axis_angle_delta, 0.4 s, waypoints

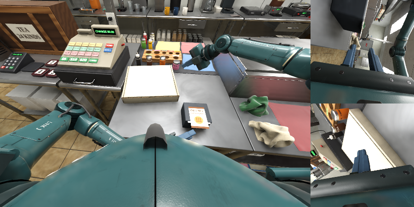R 643 -168 162, 43 56 -71, -43 -56 -70, 0. L 261 -141 88, 44 -90 -5, 2 -5 100, 32. Base. Head 0 52. Camera 104 0 494, 62 0 -79, 0 -100 0

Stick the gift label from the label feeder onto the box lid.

right position: 0.0 0.0 0.0
left position: 1.6 -2.8 -0.9; rotation: 0.58 0.59 -0.55 0.2
base: 0.0 0.0 0.0
head: -0.2 -0.1
